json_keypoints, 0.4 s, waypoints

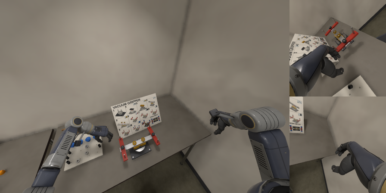R 394 -390 369, 0 0 -100, 92 -39 0, 44, tips 15 18 124, 24 76 125, 6 76 125, -10 40 66, -22 39 59. L 479 245 153, 0 -1 -100, -18 98 0, 38, tips 15 -21 124, 23 -73 125, 7 -73 125, -10 -40 66, -21 -39 60. Base. Camera 120 -6 805, 79 -5 -61, -7 -100 0
{"right": {"points": [393.5, -390.3, 488.8, 364.3, -377.8, 368.8, 423.0, -402.6, 368.8], "thumb": [14.6, 17.6, 124.2], "index": [23.9, 76.4, 125.2], "middle": [6.3, 76.2, 125.4], "ring": [-9.8, 40.1, 65.9], "little": [-21.5, 38.8, 59.3]}, "left": {"points": [479.2, 245.4, 273.3, 474.0, 273.1, 153.2, 484.2, 216.4, 153.4], "thumb": [15.1, -20.7, 124.3], "index": [23.5, -73.3, 125.2], "middle": [6.6, -73.3, 124.9], "ring": [-9.9, -39.9, 66.0], "little": [-21.2, -38.9, 59.6]}, "base": [0.0, 0.0, 0.000]}

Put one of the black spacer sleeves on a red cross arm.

{"right": {"points": [393.3, -390.2, 488.8, 364.2, -377.7, 368.7, 423.4, -402.6, 368.9], "thumb": [14.7, 17.6, 124.2], "index": [23.9, 76.4, 125.1], "middle": [6.3, 76.9, 124.9], "ring": [-10.0, 39.9, 65.8], "little": [-21.3, 38.7, 59.3]}, "left": {"points": [502.8, 315.8, 233.0, 489.9, 341.2, 112.9, 515.5, 289.8, 113.0], "thumb": [15.0, -20.8, 124.3], "index": [23.5, -73.1, 125.2], "middle": [6.4, -73.3, 124.9], "ring": [-9.9, -39.8, 65.9], "little": [-20.9, -38.9, 59.6]}, "base": [-0.1, 0.1, 0.001]}
